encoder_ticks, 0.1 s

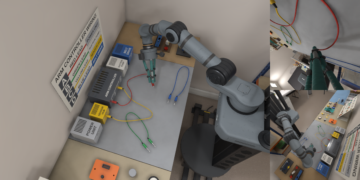R joints 21 6 72 60 -124 -106 148, 535 -97 866, -34 61 -72, 36 -62 -70, 16. Torso joints 772. Camera 413 615 1963, 16 -48 -86, -95 -30 -1
2289,2117,2864,2728,641,840,3731,16,772

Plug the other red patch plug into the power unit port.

2235,2174,2780,2907,657,998,3698,8,772
